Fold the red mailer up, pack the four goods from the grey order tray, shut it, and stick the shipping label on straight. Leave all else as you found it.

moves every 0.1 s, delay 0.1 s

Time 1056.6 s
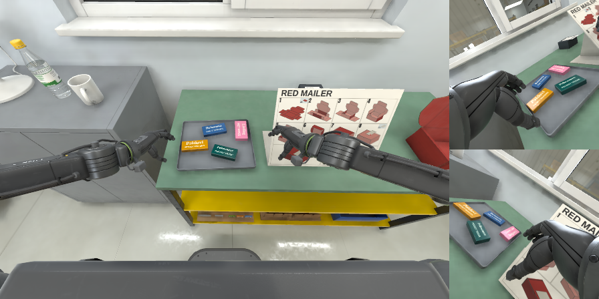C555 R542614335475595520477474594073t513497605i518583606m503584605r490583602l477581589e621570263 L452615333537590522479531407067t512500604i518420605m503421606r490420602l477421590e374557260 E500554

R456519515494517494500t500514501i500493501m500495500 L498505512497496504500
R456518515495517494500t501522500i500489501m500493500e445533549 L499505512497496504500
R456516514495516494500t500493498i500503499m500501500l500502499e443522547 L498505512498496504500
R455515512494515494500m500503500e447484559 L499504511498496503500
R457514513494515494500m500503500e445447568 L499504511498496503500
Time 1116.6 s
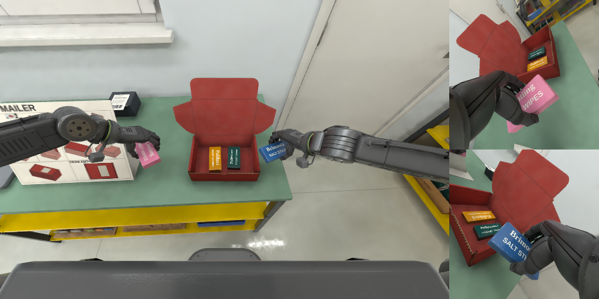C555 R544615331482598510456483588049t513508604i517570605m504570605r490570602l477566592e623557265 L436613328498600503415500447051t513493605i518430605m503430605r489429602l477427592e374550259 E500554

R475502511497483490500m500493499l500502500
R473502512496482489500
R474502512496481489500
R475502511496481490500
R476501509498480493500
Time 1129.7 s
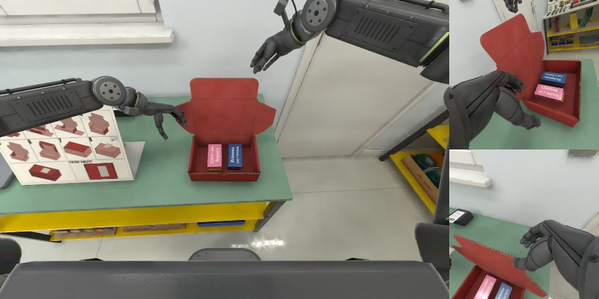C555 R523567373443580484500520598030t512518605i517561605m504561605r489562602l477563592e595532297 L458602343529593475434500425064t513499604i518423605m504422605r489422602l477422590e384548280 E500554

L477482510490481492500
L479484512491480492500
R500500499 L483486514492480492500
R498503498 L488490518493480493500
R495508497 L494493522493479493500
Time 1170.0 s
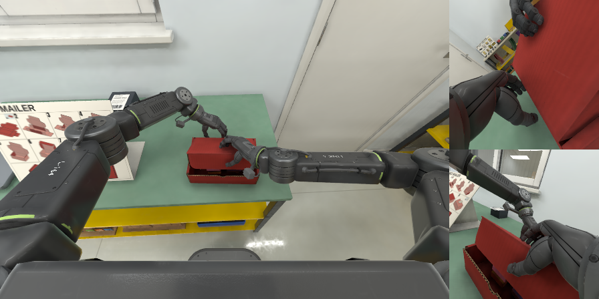C555 R501616328442580513469463588053t516504605i518569605m503571605r490569602l477568592e605575286 L490635362513599492402514513050t512492604i517430605m503429605r490429602l477427592e430574308 E500554

R500501499t497502500
hold
R500501499501500500500t497504500i500499500 Li501499501
R500503498503500500500m500499500
R500506496506500500500
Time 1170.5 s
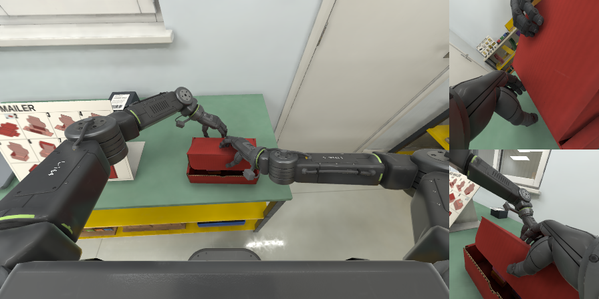C555 R501617327442580514469463587055t516504604i518570605m503572605r489570602l477568592e605575285 L490635362513599492402514513050t512492604i517430605m503429605r490429602l477427592e430574308 E500554

R499510495509500500500
R499512494511500500500t497503500
R499512494511500500500t497502500i500501500m500501500
R499511495510501500500 Li501501500
R499509496508501500500t497502500
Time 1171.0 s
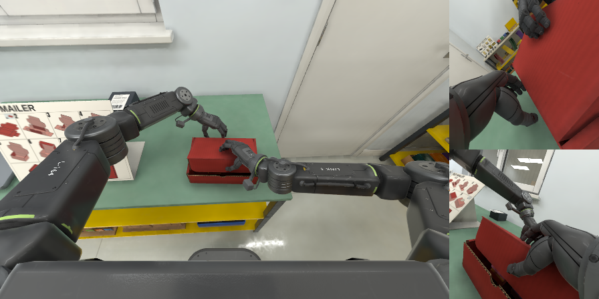C555 R501620326442578523469453582054t516504604i518570605m503571605r489570602l477568592e605582282 L490635362513599492402514513050t512492604i518429606m503429605r490429602l477427592e430574308 E500554

R499506497t497502500
R500502498498500497500
R500499499491500493500e497480517
R499496499487500489500t497503500m500499500r501500500
R499495499484500488500t497506500i500499500
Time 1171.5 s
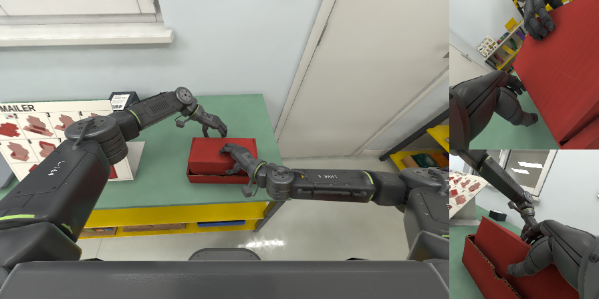C555 R500622325444579525468451581056t516503604i518570605m503573605r489572602l477568592e605583281 L490635362513599492402514513050t512492604i518430606m503429605r490429602l477427592e430574308 E500554

R499495498483499487500t497511500i500497500m500497500r500499500
R499496497484499488500r500499500 Li500500499
R499497497488499491500t499509500i500496500m500494500l500499500
Rt498508500r500499500l500498500
Rt499506500
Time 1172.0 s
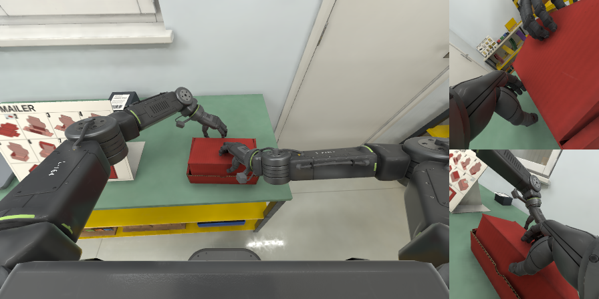C555 R501621324458591507462476589051t514507604i518568605m503575605r490573602l477568592e601571291 L490635361513599492402514513050t512492604i518430605m503429605r490429602l477427592e430574307 E500554

Rt498504500l500498500
Rt499502500i500499500 Li500500501
Rt499501500m500494500
R499500498497500497500t499500500i500501500
R498501497492500494500m500495500
R498502495488500491500
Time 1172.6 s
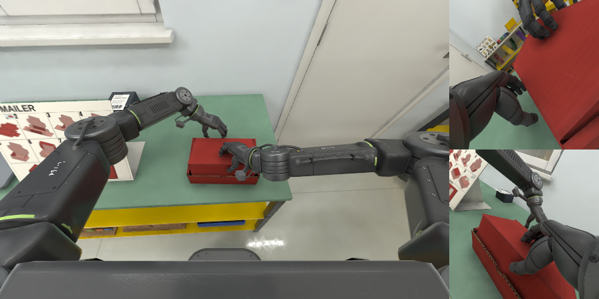C555 R501621323460592504461479590050t514508605i518567605m504574605r490573602l477566592e601570292 L490635361513599492402514513050t512492604i518429606m503429605r490429602l477427592e430574307 E500554

R498504494486500490500t499500500i500504500m500498500l500501500e485478517
R498505494487500491500t499498500i500504500l500509500
R498506495488500492500i500504500
R499507495490500493500m500498500
R499508495491500493500m500497500
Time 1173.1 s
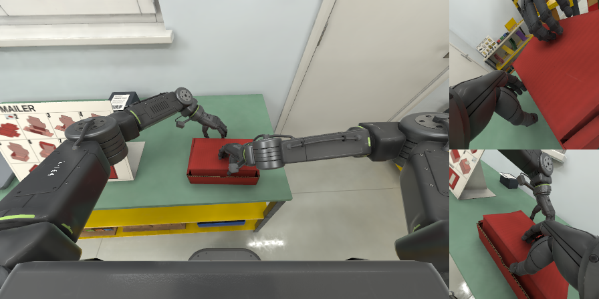C555 R501623321472595488460500592053t513507605i518571605m504574605r490573602l476573592e595563298 L490635361513599492402514513050t512492604i518430606m503429605r490429602l477427592e430574307 E500554

R499509496493500494500
R499508496495500496500
R499507497
R500506497498500499500m500501500
R500505498
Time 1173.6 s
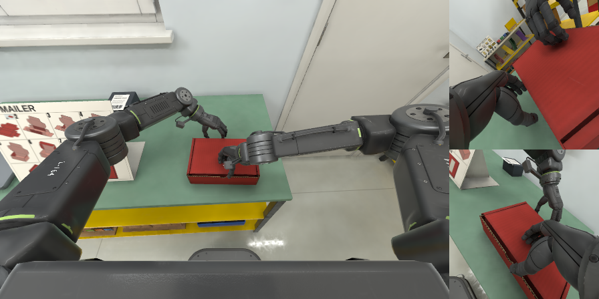C555 R500626320479595479460512591053t512506605i518572605m504571605r490574602l477575592e592561301 L490635361513599492402514513050t512492604i518430606m503429605r490429602l477427592e430574307 E500554

Rr500498500
hold
hold
R501491498 L498494502t500494500i500504500m500505500r500505500l500505500
R504482498500500500500 L495489506
R514473498502501500500e515480493 L489481507500497500500i500504500m500505500r500505500
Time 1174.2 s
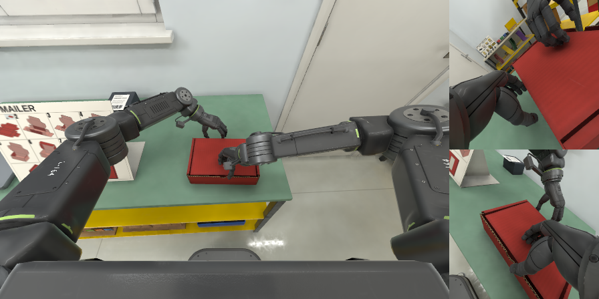C555 R501627319479595478460513591053t512506605i518572605m504572605r490572602l477575592e592561301 L490635362513599492402514513048t512491604i518430606m503430605r490430602l477428592e430574307 E500554

R525471499503502500500r500501500 L484476506500494501500t500496500i500505500m500505500r500505500l500504500
R538477500506503499500 L479473501500490501500t500496500i500505500m500505500r500505500l500505500
R548486501507504499500 L477472497500488502500i500506500m500505500r500505500
R554493502509505499500 L475473495499486502500t500497500i500506500m500505500r500505500l500504500
R556496503509505499500 L475473495499485502500t500496500i500506500m500505500r500505500l500505500
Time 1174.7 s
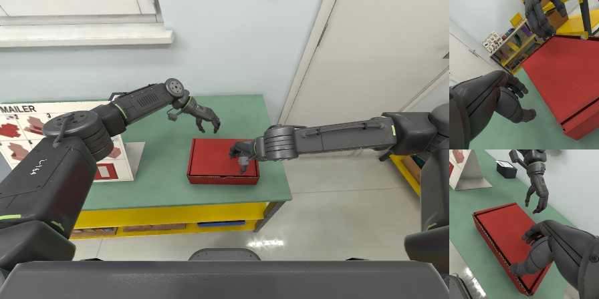C555 R512618320479597484463507593053t512506605i518572605m504572605r490572602l477575592e603555293 L483626364512599494401512504033t513484604i518438606m504438605r490438602l477436592e422569306 E500554

R557497503509505498500 L474476490498485501500i500506500m500505500r500505500l500505500
R556497503509506498500 L475478485499486501500t500496500i500506500m500505500r500505500l500505500e462482482
R556496502509506498500 L475483478499487500500t500496500i500506500m500505500r500505500l500505500
R557495502509506499500 L475485473499487500500t500496500i500506500m500505500r500505500l500505500
R558496502509505499500 L475487471498487499500t500496500i500507500m500505500r500505500l500505500
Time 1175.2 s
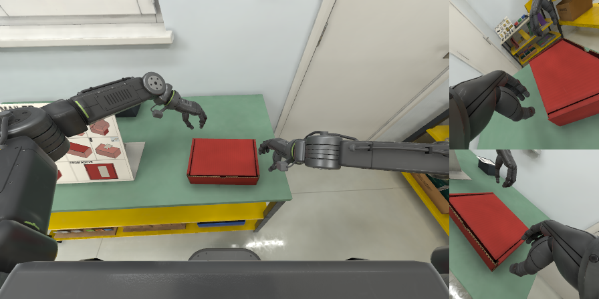C555 R536616322480598499471495596053t512506605i518572605m504572605r490573602l477575592e620555272 L472616360511599495402510482020t513479604i518447606m504446605r490446602l477443592e404562299 E500554

R558497503509505498500 L474488471498486499500t500496500i500507499m500505500r500505500l500506500
R557496504509506498500 L475487471498487500500t500496500i500507499m500505500r500505500l500506500
R556495505509506498500 L476487470498487500500t500496500i500505500m500505500r500505500l500506500
R556495505509506499500 L477488469498487500500t500495500i500503500m500505500r500505500l500506500e472485468
R556496504510506499500 L477488470499487500500t500495500m500505500r500505500
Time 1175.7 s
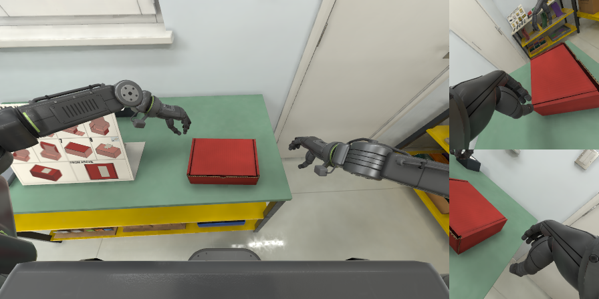C555 R561614324482597514479483596053t512506605i518572605m504572605r490573602l477575592e628554248 L462611348512599496408510463006t513473604i518456605m504453605r490453602l477452592e389556286 E500554

R557496504510506499500e501502457 L476488470499487500500t500495500
R557495503510506498500 L475488470499487500500t500495500
R557494503509505498500 L474488471498487500500t500495500
R555495502509505498500 L475489473498487500500t500497500
R548496502508505499500 L479490477499489500500t501490496i499506498m500503499
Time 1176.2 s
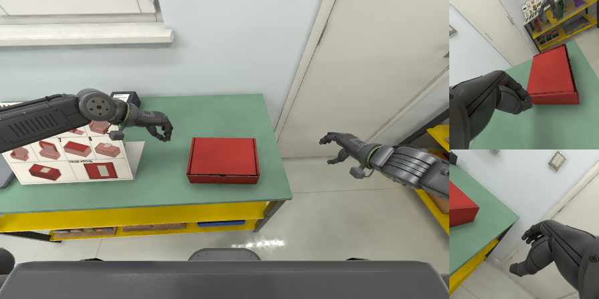C555 R585611327486595528486470594053t512506605i518572605m504572605r490573602l477575592e629553230 L451605336513599497417509445000t513467605i518457605m504458605r490458602l477456592e378551270 E500554

R538497502506504499500 L484492482499491500500t503477489i499514494m500506496
R523498501 L490494489t505466479i498520489m501510494
R511499500 Lt506466478i499522488
R504498500501501500500
L500500499t507471480
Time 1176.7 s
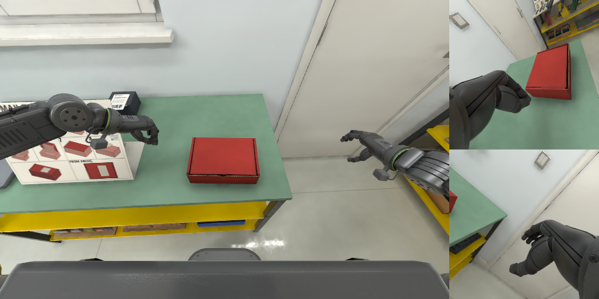C555 R600610328488592536490463592053t512506605i518572605m504572605r490573602l477575592e628552225 L445602329513599498424509436000t511459602i517458605m502461604r490458602l477456592e373551260 E500554

R500499499 Lt507473481
hold
Lt507475482
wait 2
Li498519490
Lt507476483
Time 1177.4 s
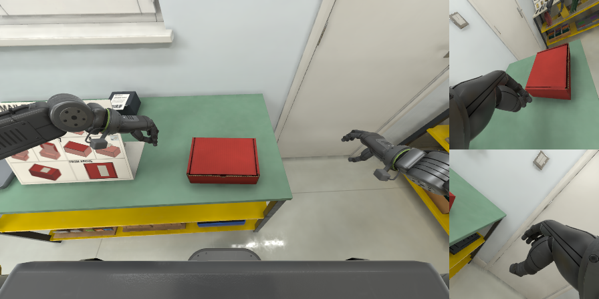C555 R600610328488592537490462592053t512506605i518572605m504572605r490573602l477575592e628552224 L445602329513599497424508436000t511455600i518460605m502460604r490458602l477456592e374551260 E500554

L500500500
Lt506479486i498517491m502507496
Lt506481488i498516492
hold
Li498515492m502506496
Lt504487493i498511494m502505497
Lt504486492i498512494
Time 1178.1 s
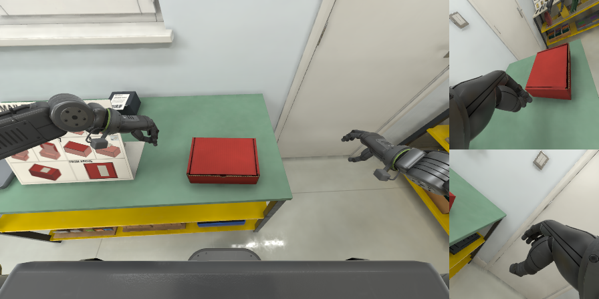C555 R600610328488592537490462592053t512506605i518572605m504572605r490573602l477575592e628552224 L445602329513599497424508436000t511455600i518460605m502460604r490458602l477456592e374551260 E500554

Lt506475483i497518490m502509495
B500501502
Lt506476483 B498508512
B496518528
B493528545
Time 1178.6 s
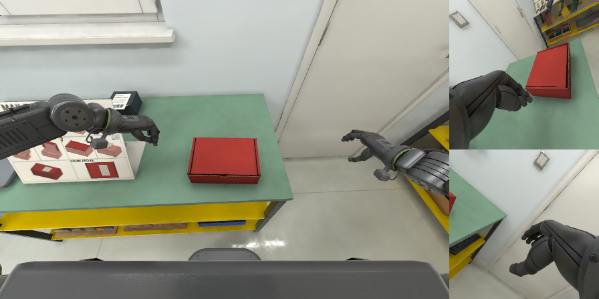C555 R600611328488592537490462592053t512506605i518572605m504572605r490573602l477575592e627552224 L445602329513599497424508436000t512454600i518460605m504459605r490458602l477456592e372551260 E500554

B491535557
B490540564
B490541565
B490537560
B492531550
